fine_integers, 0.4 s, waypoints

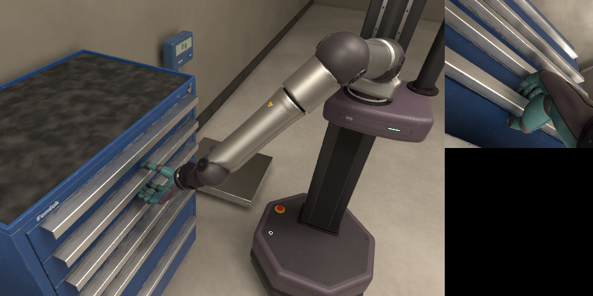R 499 -497 62, 0 -100 0, 0 0 -100, 49, tips 15 15 124, 21 78 125, 4 79 125, -12 79 122, -27 81 109. Camera 1016 -75 659, -74 -29 -61, -40 92 5
49875,-49704,6226,-44,-22194,22203,4876,1515,1473,12420,2100,7840,12518,403,7859,12523,-1245,7908,12176,-2725,8093,10904

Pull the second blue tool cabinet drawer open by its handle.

49907,-49713,6236,-47,-22195,22209,3497,1524,2193,12425,2097,7077,12521,406,6987,12523,-1244,7044,12181,-2730,7208,10904
